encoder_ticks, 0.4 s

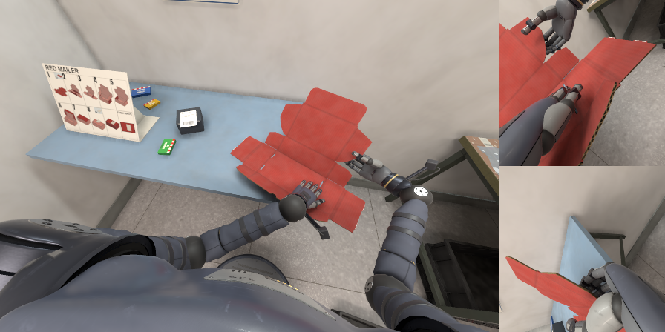R joints 15 14 20 79 83 -69 53, 603 -264 923, 29 93 24, 79 -9 -61, 45, tips 15 17 124, 21 77 126, 4 77 125, -13 77 121, -27 79 109. L joints 11 -3 -54 101 -11 -73 22, 406 -121 782, 9 2 -100, -84 54 -7, 30, tips 55 -104 74, 27 -143 96, 5 -154 102, -18 -145 97, -40 -123 85. Torso joints 706. Base. Camera 119 18 1406, 56 14 -82, 24 -97 0
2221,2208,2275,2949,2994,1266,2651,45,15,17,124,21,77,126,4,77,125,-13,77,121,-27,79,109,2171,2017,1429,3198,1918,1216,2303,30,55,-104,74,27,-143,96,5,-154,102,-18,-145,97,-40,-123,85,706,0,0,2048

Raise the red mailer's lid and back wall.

2209,2203,2279,2968,3007,1262,2614,43,15,17,125,21,76,125,4,74,124,-13,76,122,-27,79,110,2183,2006,1435,3170,1947,1187,2287,15,55,-104,74,27,-144,96,10,-134,118,-18,-144,97,-40,-123,85,705,0,0,2048
